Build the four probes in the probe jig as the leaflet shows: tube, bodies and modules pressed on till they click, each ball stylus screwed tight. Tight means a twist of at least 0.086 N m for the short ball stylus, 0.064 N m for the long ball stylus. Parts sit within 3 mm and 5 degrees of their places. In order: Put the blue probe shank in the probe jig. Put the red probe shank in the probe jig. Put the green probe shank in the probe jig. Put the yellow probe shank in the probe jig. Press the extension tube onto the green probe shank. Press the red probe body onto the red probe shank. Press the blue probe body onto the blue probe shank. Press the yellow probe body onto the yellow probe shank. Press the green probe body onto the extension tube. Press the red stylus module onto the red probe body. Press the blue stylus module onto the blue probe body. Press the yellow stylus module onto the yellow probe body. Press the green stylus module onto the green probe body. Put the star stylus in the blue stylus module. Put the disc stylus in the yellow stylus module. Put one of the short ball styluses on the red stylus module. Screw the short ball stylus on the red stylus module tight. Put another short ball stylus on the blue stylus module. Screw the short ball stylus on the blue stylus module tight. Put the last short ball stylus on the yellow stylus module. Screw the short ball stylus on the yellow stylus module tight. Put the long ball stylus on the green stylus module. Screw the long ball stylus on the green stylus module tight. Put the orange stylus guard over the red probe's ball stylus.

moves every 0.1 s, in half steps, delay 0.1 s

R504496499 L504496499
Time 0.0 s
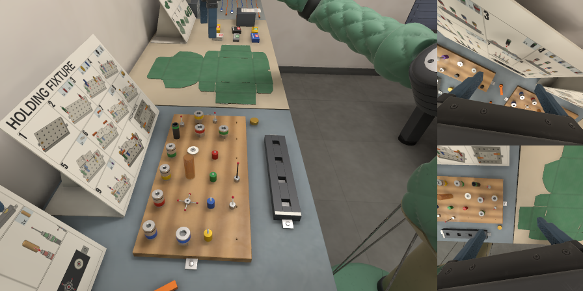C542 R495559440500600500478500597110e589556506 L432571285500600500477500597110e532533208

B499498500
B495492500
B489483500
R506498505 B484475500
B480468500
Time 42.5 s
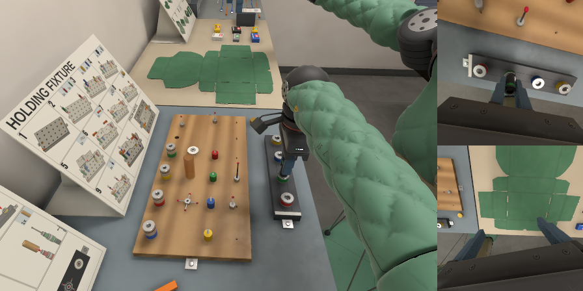C542 R515559496501600500478500597110e609556561 L543613359500600500505500600020e565553235

hold
hold
L504502499500500500518
hold
hold
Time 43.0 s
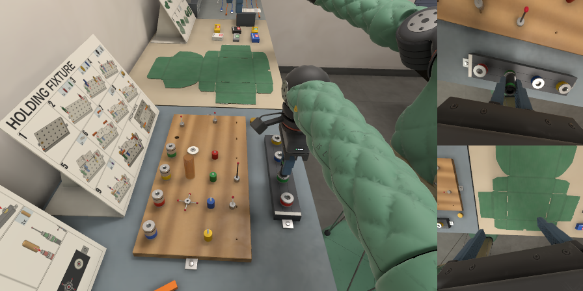C542 R515559496500600500478500597110e609556562 L543613359500600500505500600019e565553235

hold
L503492497
L503480497
L502466499
L502452499
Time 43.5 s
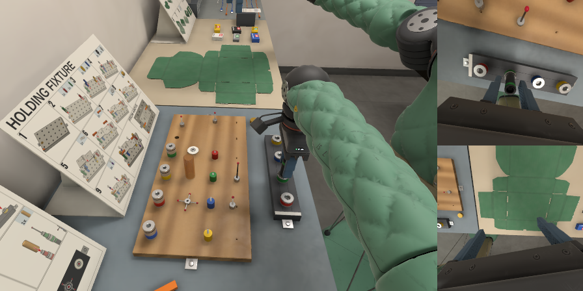C542 R515559496501600500478500597110e609556562 L544612359500600500505500600037e565552235

L493450496
L474458491e501476502
L450472486
L423480480
L406490474
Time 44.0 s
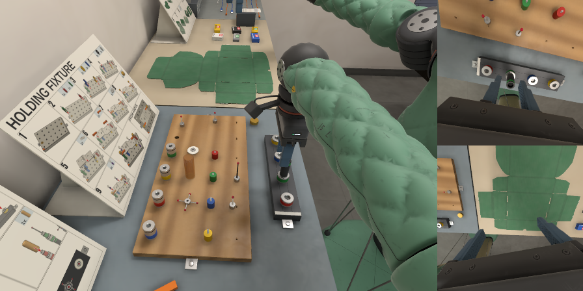C542 R515559496501600500478500597110e609556561 L538602358500600500505500600037e566546234

L398496473
L400500474501498502500e488506516
L402502473
L399506472
L400510474
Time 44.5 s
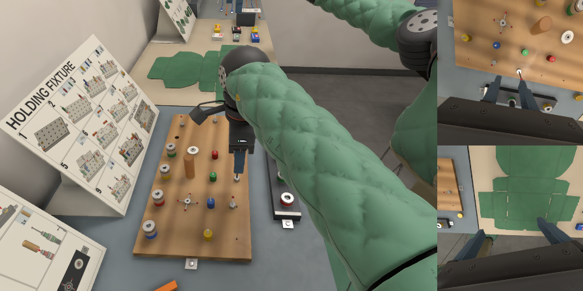C542 R515559496501600500478500597110e609557561 L511601351500600500504500600037e564548236

L400512474e476516532
L400514474e472512540
L404516475e474510539
L409520476501498502500
L420522478
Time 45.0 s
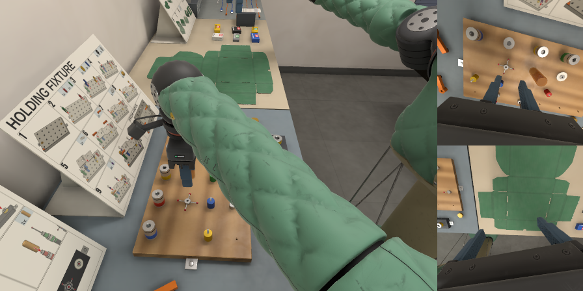C542 R515559496501600500478500597110e609556562 L484605344501600500504500600037e560550242

L437522484
L459522489
L479518494499500502500
L493510498
hold
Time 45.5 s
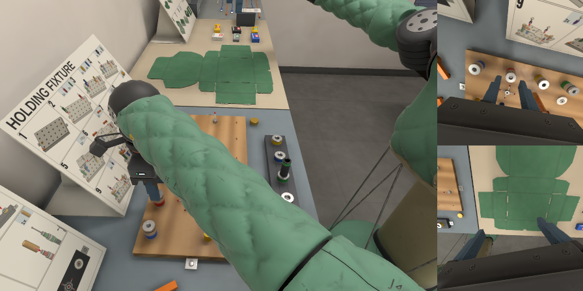C542 R515559496501600500478500597110e609556562 L469611341500600500503500600037e556555248

L501498498
hold
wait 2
L502506499
L502516501
L502528501e493516512
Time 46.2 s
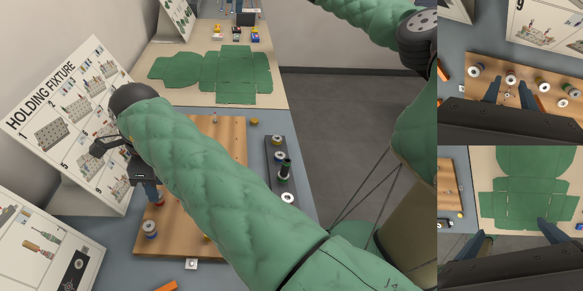C542 R515559496501600500478500597110e609556562 L469613341500600500503500600037e556555248

L502534499
L502528499
L502516499
hold
hold
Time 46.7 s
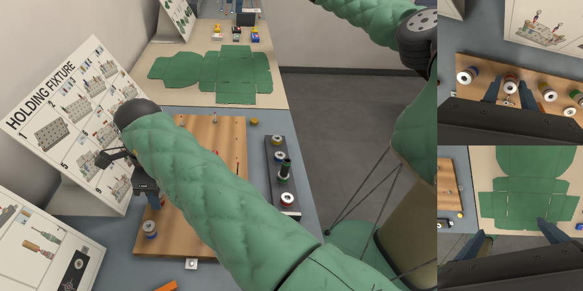C542 R515559496501600500478500597110e609556562 L468620341500600500503500600037e556558249

hold
L503498497500500500463
hold
hold
L502496499
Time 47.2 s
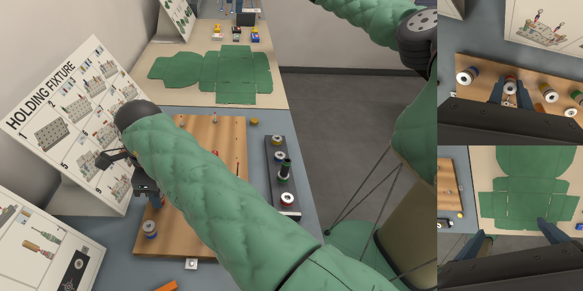C542 R515559496501600500478500597110e609556562 L469621341500600500503500600025e556559248

hold
hold
L502490499
L502480499
L512462498
L527444498
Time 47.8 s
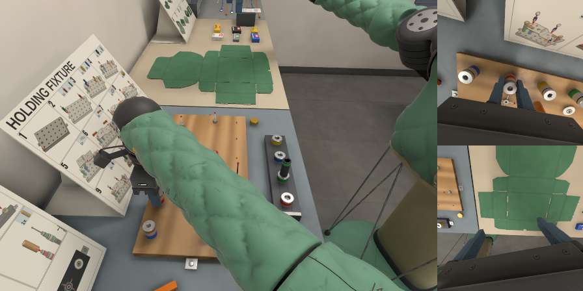C542 R515559496501600500478500597110e609556562 L469618341500600500503500600025e556558249

L552440499e510476484
L581448498e520476469
L599460497e526482461
L606470499e524490463
L609482500501502498500e526496463
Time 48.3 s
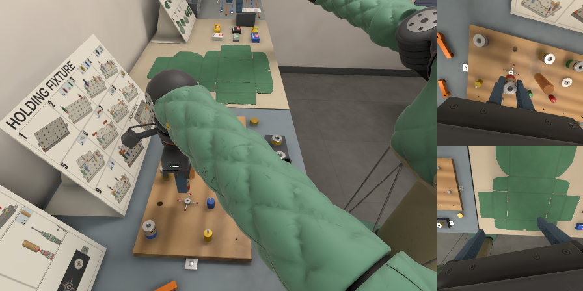C542 R515559496500600500478500597110e609556562 L487606341499600500503500600025e562551240

L611488500
L611494500
L613494501
L615500498e524502470
L613504499499502498500e523498472
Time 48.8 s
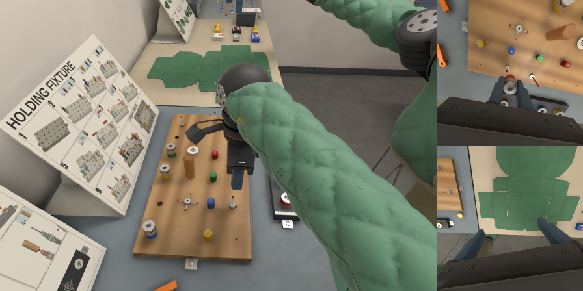C542 R515559496501600500478500597110e609557562 L515604341499600500504500600025e570550228

L609508500
L594514501
L577518499
L556522498
L537518497
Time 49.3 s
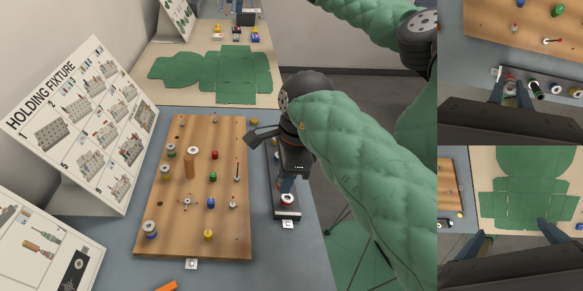C542 R515559496501600500478500597110e609557561 L539608341500600500505500600025e576550221

L516510499
L506504500
hold
hold
L504502499
L504506501
